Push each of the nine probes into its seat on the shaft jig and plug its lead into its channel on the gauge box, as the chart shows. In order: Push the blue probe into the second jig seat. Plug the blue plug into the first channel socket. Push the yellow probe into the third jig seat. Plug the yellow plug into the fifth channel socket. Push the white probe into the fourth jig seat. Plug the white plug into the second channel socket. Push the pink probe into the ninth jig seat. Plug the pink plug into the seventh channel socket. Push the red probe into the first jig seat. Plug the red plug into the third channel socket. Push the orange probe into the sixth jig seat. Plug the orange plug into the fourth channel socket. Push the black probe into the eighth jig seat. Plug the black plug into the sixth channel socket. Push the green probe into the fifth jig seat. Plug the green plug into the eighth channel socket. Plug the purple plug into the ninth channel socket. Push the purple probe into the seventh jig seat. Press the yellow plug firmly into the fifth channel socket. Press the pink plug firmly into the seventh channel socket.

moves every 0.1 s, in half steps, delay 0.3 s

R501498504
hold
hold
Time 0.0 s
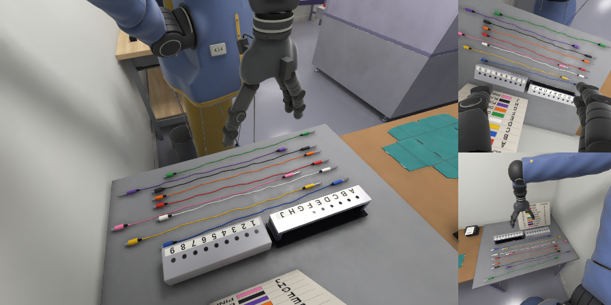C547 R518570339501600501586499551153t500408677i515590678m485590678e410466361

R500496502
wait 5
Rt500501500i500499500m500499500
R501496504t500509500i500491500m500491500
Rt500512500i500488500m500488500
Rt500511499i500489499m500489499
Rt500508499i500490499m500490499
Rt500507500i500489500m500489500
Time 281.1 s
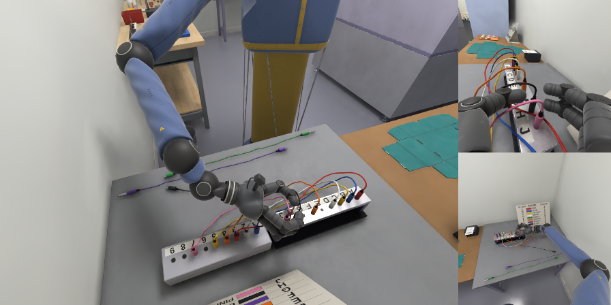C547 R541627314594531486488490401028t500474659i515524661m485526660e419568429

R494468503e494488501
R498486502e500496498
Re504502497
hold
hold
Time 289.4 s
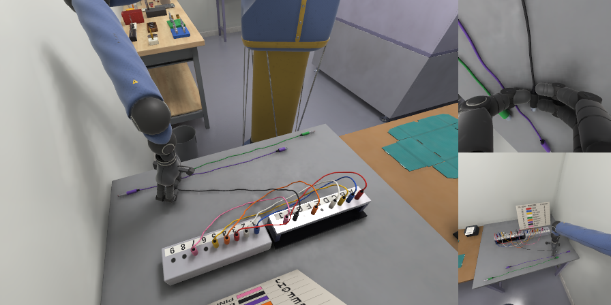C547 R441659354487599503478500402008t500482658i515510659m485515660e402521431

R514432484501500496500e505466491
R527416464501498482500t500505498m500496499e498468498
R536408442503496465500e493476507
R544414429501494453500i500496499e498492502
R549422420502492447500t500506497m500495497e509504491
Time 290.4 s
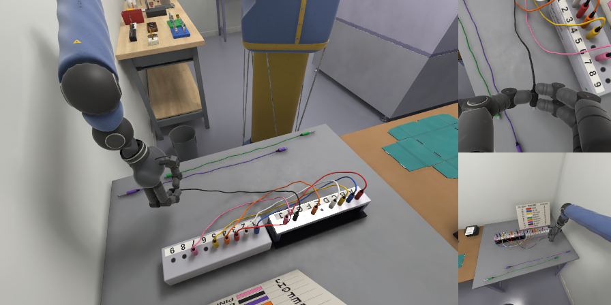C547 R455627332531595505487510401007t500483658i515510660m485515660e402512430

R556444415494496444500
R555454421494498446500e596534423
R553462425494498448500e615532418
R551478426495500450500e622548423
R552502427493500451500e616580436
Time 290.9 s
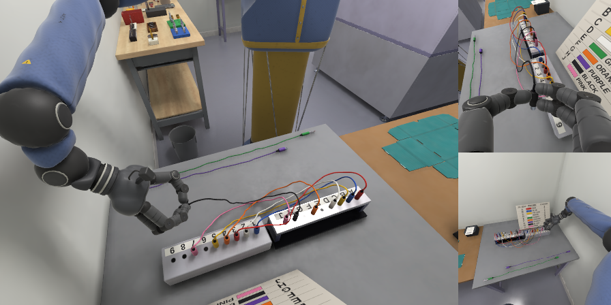C547 R469612310572570505496511401006t500484658i515510660m485514660e416518417

R537540452493500456500e605616460
R517578481495500466500e600644479
R506598501496502474500e596654492
R505592507e578636504
R505574509e562610509
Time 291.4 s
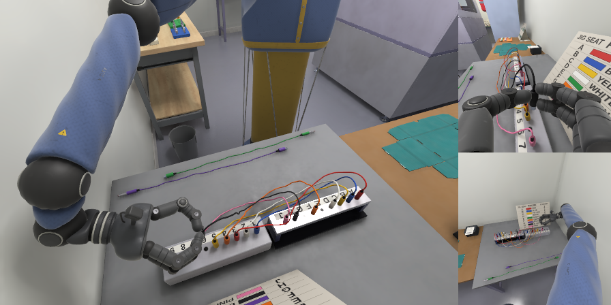C547 R480612293593536505503507400006t500484658i515510660m485514660e442531401

R505548509498502498500e548584511
R508534511e517566518
R506522513e478542526
R503512518500504498500e455516525
R497502523e452496519
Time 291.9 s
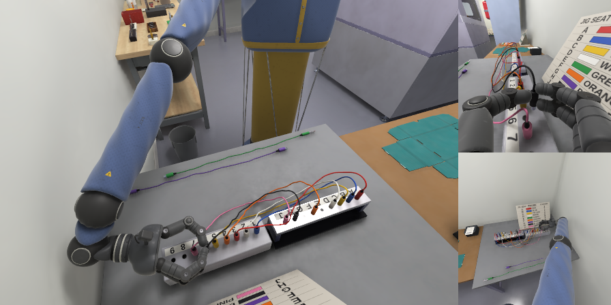C547 R480632292596528505504505400006t500484658i515510660m485514660e459558401

R497496523e460488516
R499496522e474492512
R502496516t500506497
hold
Rt500504498i500496498m500496498
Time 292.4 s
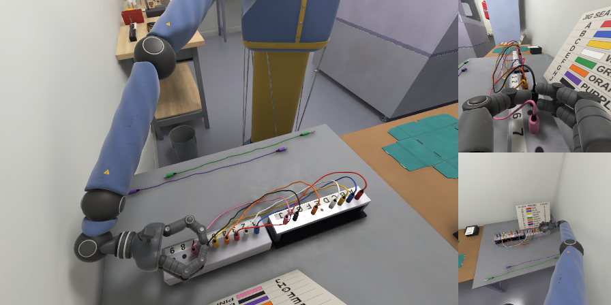C547 R479635295596527504503505400006t500484658i515510660m485514660e446558407

hold
hold
hold
R503492508m500496499
R503492510
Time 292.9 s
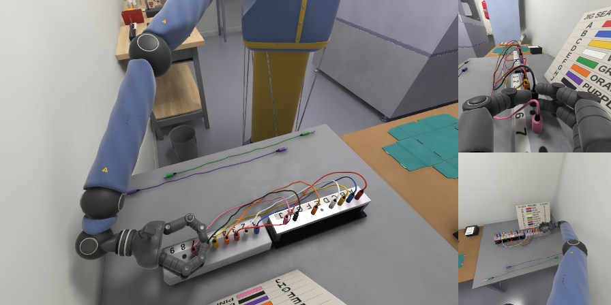C547 R479635296596527504502505400006t500483658i515510660m485514660e442556408

hold
hold
hold
R503498506494498501500
R501502508488496500500
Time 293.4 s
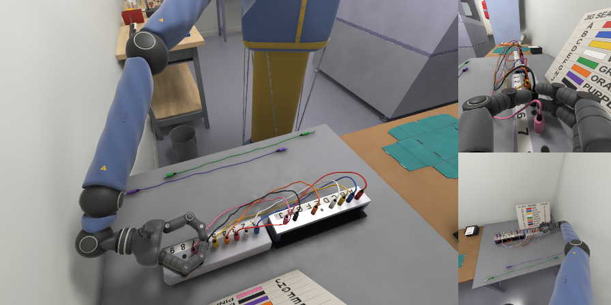C547 R479635297596527504502505400006t500483659i515510660m485514660e440555409

R503504508
R505506505496500501500
R503504504
R503502504
R503502504
R505502505
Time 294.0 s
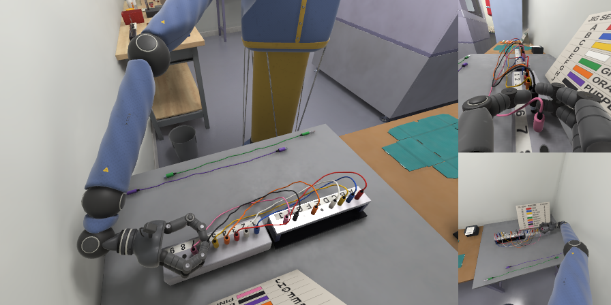C547 R479637297596528504504500400006t500483659i515510660m485514660e441557409

hold
Rt500506498i500495498m500495498
Rt500506497i500495497m500495497
Ri500494497
R503498506t500507497m500494497
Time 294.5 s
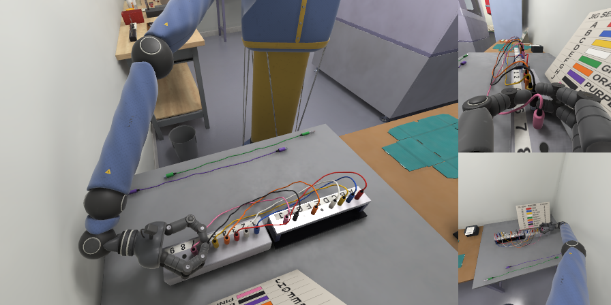C547 R479638297596528504504499400006t500483658i515510660m485514661e443558408

R499496506
R497496505
R493498505
R495500505
R495500507
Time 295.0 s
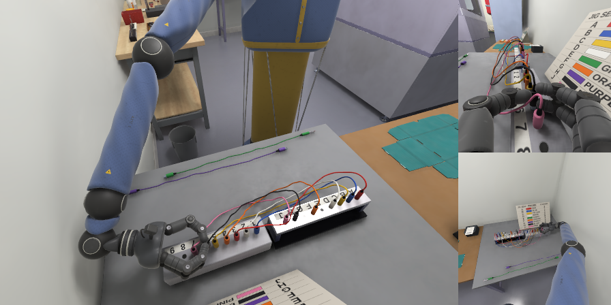C547 R479638297596528504504500400006t500484659i515510661m485514661e443559408

R499500506
hold
R505500507
hold
hold
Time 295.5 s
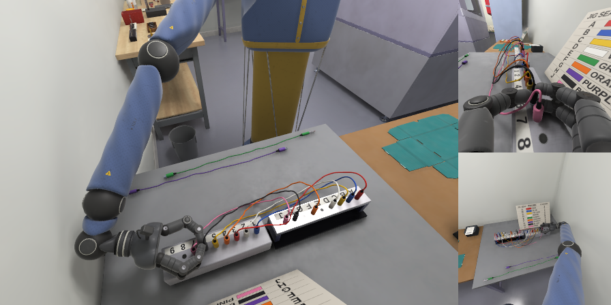C547 R476638297596528504504500400006t500483660i515510661m485513660e448562407

hold
R503500510t500511493i500491495m500493496
R503502510t500512493i500490495m500492496
R503504510e556540494
R504504512e556542494
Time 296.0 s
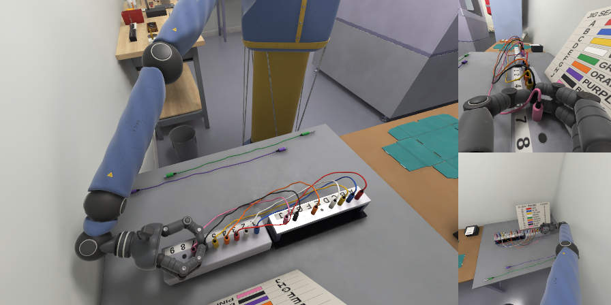C547 R476639297596528504504500400006t500483660i515510661m485513660e450562407

R506506513e534530497
Rm500492496e508514501
hold
hold
hold
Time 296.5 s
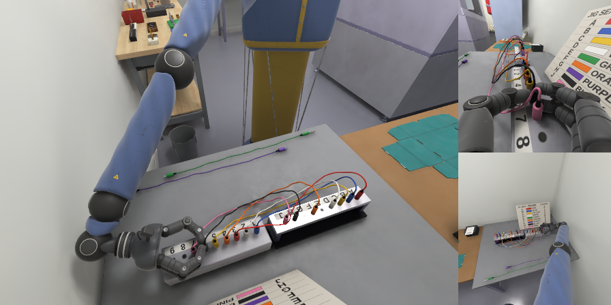C547 R476640297596528504504500400006t500483660i515510661m485513660e458567405

R505498507499502506500e454464503
R505500509498502516500e417428502
R500502514499500522500e430422503
R500504512501500530500
R500506510500500538500
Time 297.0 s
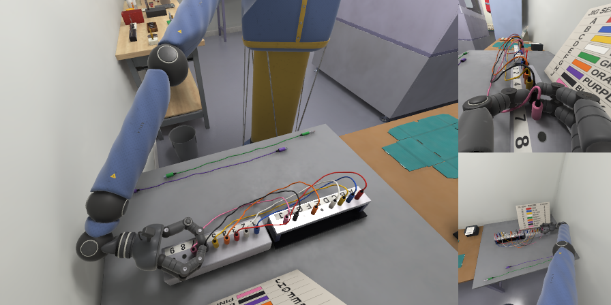C547 R477640296595531503504499400006t500483660i515510661m485512660e453564406

R500506510499500545500
R499506508499500547500
R499508508499500547500
R497508509499502545500
R495510509501502532500
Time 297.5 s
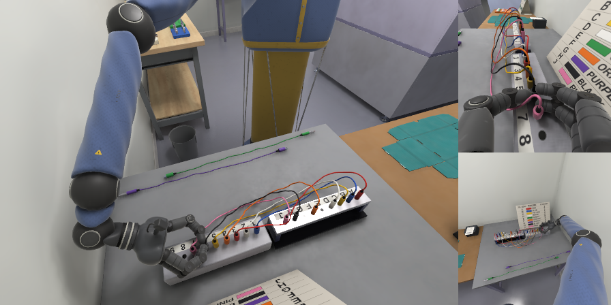C547 R477640297582557503504499400006t500484660i515511659m485513661e436538406

hold
R493512509501500506500
hold
R494512511m500492494
R500508510t500508494i500494499m500496495
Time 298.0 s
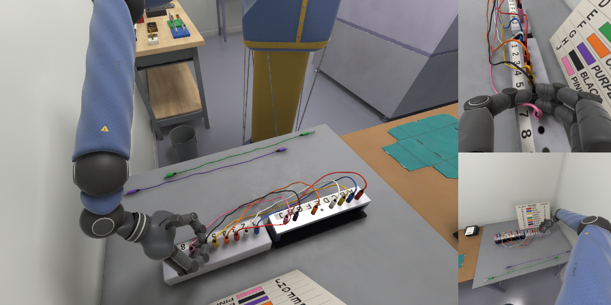C547 R477640297565576502504500400005t500484660i515511658m485512662e435520404

R504504512t500499498i500504501m500504497
Rt500492498i500511502m500510498
R503500510t500490500i500512503m500510499
R503492508i500513504m500509499
R505484507t500497500i500511504
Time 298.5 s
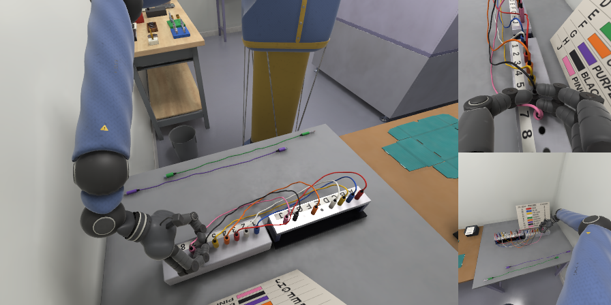C547 R477640297565576503504500400008t500484658i515513657m485515661e434519404

R505468505i500506502m500503499
R505452503i500499500m500500499
R505440503m500498500
R502434502
R496438503
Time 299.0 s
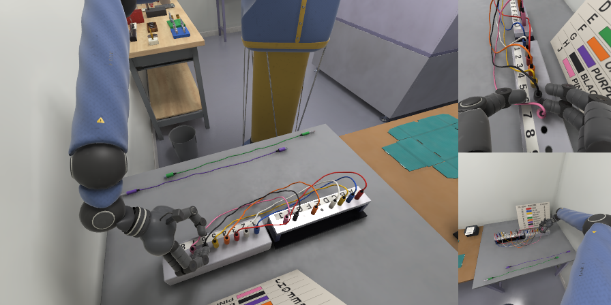C547 R477636298565576502504500400029t500475658i515527660m485526660e432516405

R492446501i500499500e504472499
R494468503
R498484502
hold
hold
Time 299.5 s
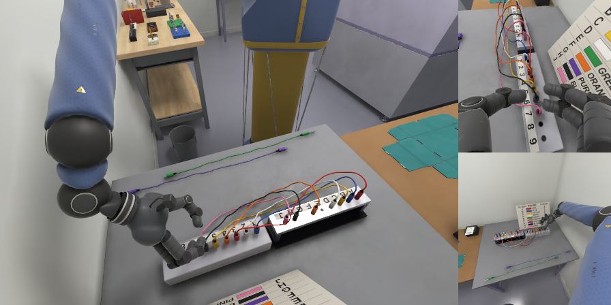C547 R476622298564576502504499400027t500475658i515524660m485524660e428506408

R502498502
R502498502
R502500500
hold
R502498500
hold
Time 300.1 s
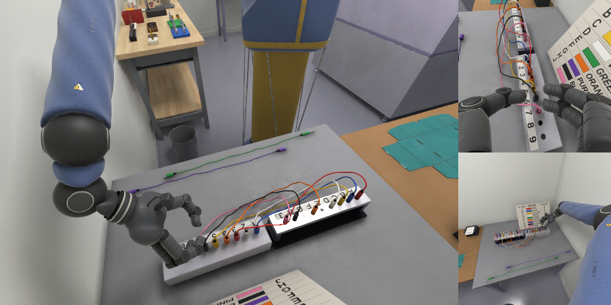C547 R476621298565576502504500400026t500475658i515524660m485524660e428504408

hold
R512478514t500502500i500497500m500498500
R522456527496494503500t500501500i500499500m500499500
R540444551488478504500t500505498i500496498m500496499e480456515
R557448570481462507500t500501500i500499500m500499500e482456517
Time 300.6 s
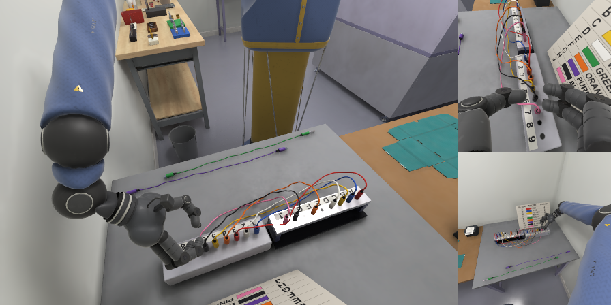C547 R476621298564576502504500400026t500475658i515523660m485524660e429505407

R569470581477452508500t500504499i500496499m500497499e492464511
R571492584477448508500t500499500i500500501m500500501e501474504
R569504583477446508500t500503499i500497499m500497499e504486499
R567510581479446507500t500499501i500502501m500500501e511486494
R566514579479446505500e513494492
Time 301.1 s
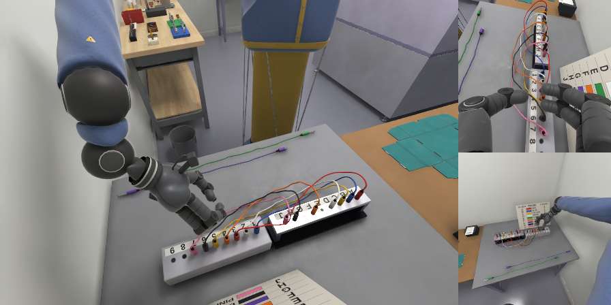C547 R489611314559580507531486406019t500479658i515520659m485521659e422493413

R566514579479446505500t500498501i500502501e519486489
R565516579480446503500e520492487
R564514575480446503500e518496487
R562516574480446503500e524494484
R562516574482446501500e522498485
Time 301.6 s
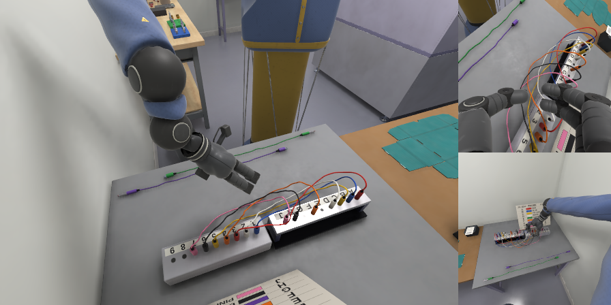C547 R506615334549586516572471436020t500478658i515521660m485520660e422488414

R559516572482446501500e524508482
R559518572482444501500e526498482
R559516570482444501500e537486478
R559516570482446499500e530498481
R557518570482446499500e524512482
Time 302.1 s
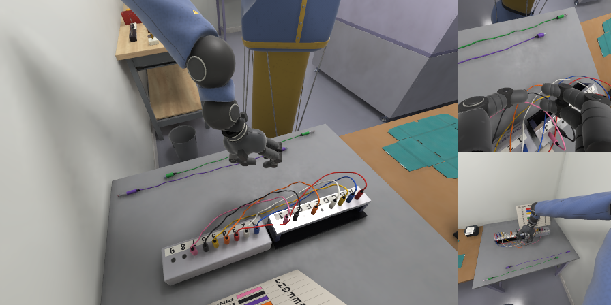C547 R521620353538590521592465484021t500478658i515521660m485520660e427486411

R555520569484446498500
R555518567484446498500
R556516566483446496500
R555516567483444496500
R553518567483444496500e551486476
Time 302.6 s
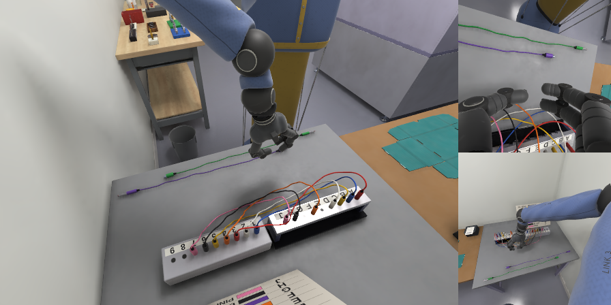C547 R535626371528593523587466535021t500478658i515521660m485520660e435485406

R552518565483446496500e557488475
R554518565483446496500e557494475
R552520565483446494500e557498477
R550520565483446494500
R550518565483446494500
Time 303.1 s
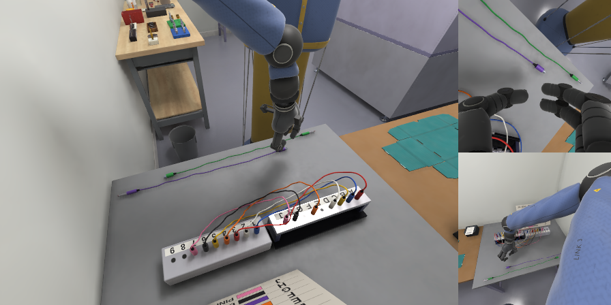C547 R549631388520596519557473577021t500478658i515521660m485520660e449481400

R552518565483446494500
R552520563483446494500
R550524563483446494500e539542478
R548526564483446494500e539554480
R548530562483448494500e552546480
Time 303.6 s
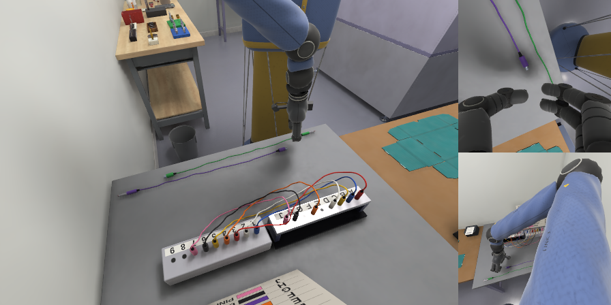C547 R562637404516598513511485598021t500478658i515521660m485520660e465481394

R545534556487462496500e556536481
R542536550491476497500e554542484
R530536540e541540488
R520530525
R510516513500500500500
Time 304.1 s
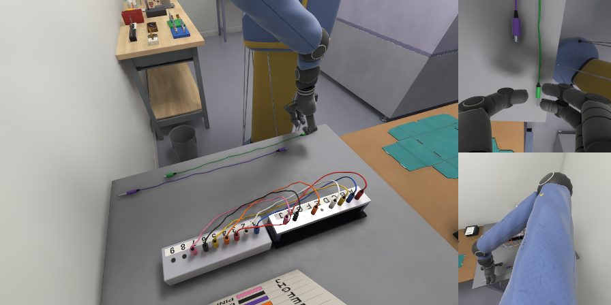C547 R574645419516599506469499595021t500478658i515521660m485520660e479491388

R505504505
R502498502
hold
hold
hold
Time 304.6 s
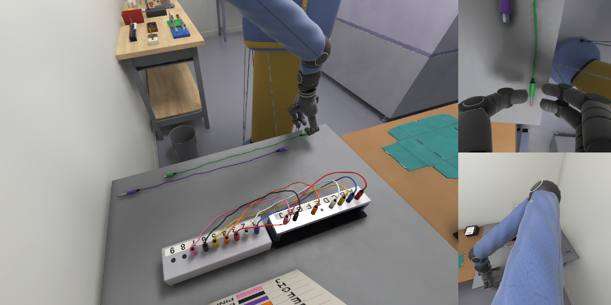C547 R577651423516599506466500594021t500478658i515521660m485520660e486497386

hold
R502498500
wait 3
R504506499
R506514499
R508518499500500498500
R508518499
R504520499e490530500
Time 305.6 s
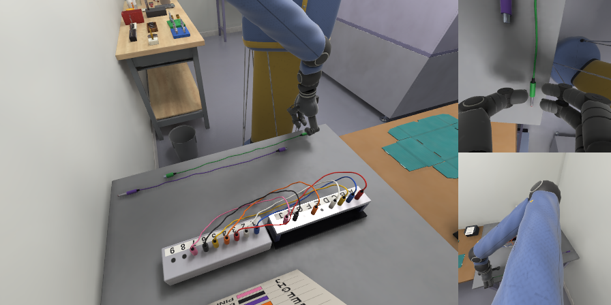C547 R578651423516599506466500594021t500478658i515521660m485520660e486498386

R504520499e486540500
R502518502e478544501
R502516502e480542501
R502512500e484530500
R502512502
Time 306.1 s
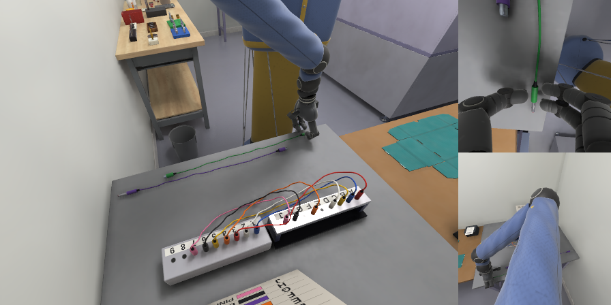C547 R579656422517598506466500594021t500478658i515521660m485520660e485505386

hold
hold
hold
Rt500505500i500497502m500495500
hold
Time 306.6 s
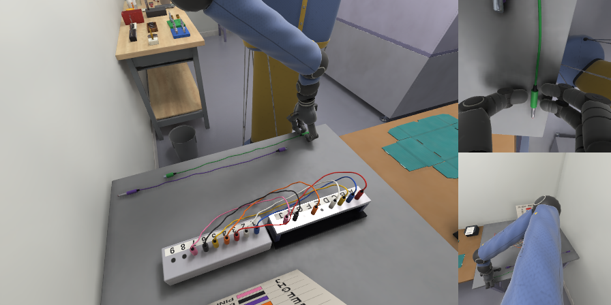C547 R579660423517598506466500594020t500478658i515520658m485520660e483511386

Rt500505500i500497502m500495500
Rt500504500i500497502m500495500
Ri500497502m500495500
Rt500503500i500497502m500495500
Rt500498500i500497502m500501500
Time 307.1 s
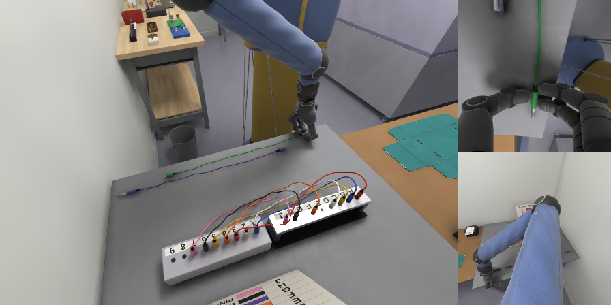C547 R579660423517598506466500594012t500482658i515517658m485516660e483511386

Rt500499500i500501502m500499500
Rt500502499i500501501m500498499
Rt500504498i500501500m500496498
hold
Ri500499501m500497499
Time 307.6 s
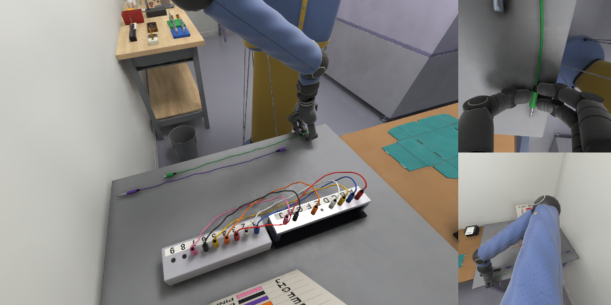C547 R579660423517598506466500594008t500483659i515513659m485513660e483511386

Ri500499501
hold
Rt500503499
R502500502
R502496502
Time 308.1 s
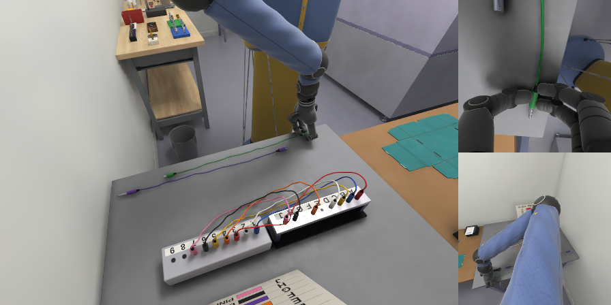C547 R579660423517598506466500594006t500485658i515513658m485512660e483511386

R502488502
R502476502i500498499m500496498
R501458494
R501442482500502500500i500498499
R499434466503516495500m500497499e453448511
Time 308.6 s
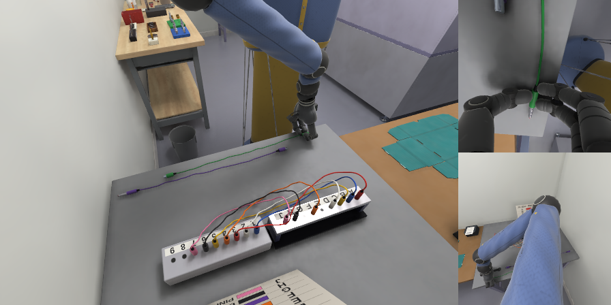C547 R579659423517598506466500594006t500485658i515514659m485512661e483510386

R495434450509536491500
R493442440514548488500
R491452441516552485500
R493458440518554485500
R493464440520554485500m500496498e408518534
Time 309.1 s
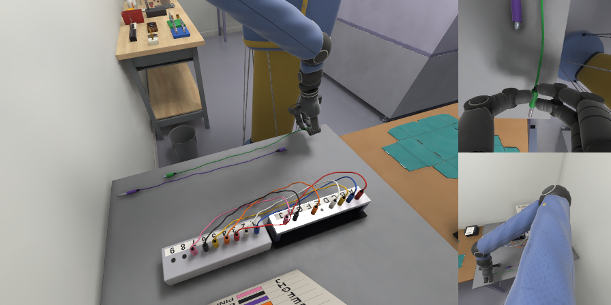C547 R578645416521598506478499598006t500485659i515513659m485512661e474499388

R497464438520552485500i500498499e418516533
R495466440522552487500t500504498
R495464438524552486500
R493470440526550486500
R493468438526548486500
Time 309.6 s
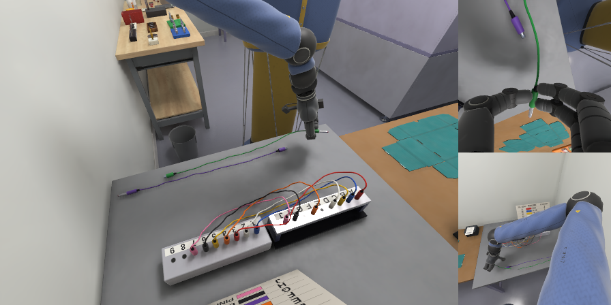C547 R576634400536593508524482595006t500485659i515513659m485512661e450502396

R493468438528548486500
R495470440530548485500
R495470438532548487500
R495470440534546487500e467526521
R495468440534544487500
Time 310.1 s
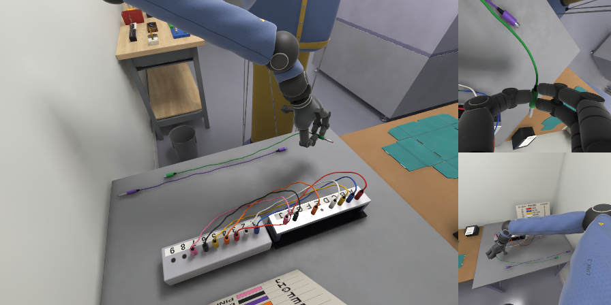C547 R574625383551585510559457568006t500485659i515513659m485512661e434509404

R493470440534542487500
R495472438536542486500
R495472438539540488500
R495472438541540488500
R495472438543538488500e495538507
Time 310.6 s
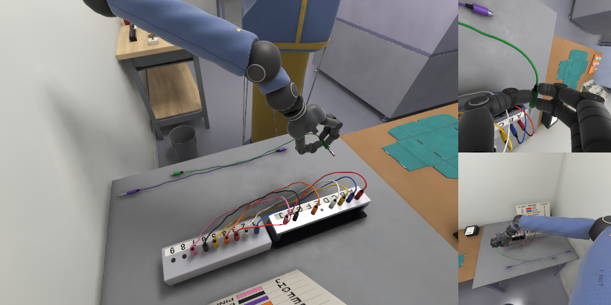C547 R572617367565575511572434523006t500485659i515513659m485512661e426517409

R495474440543536488500
R495470438543536488500
R495474440545534487500
R495474438547532487500
R495476438547530489500
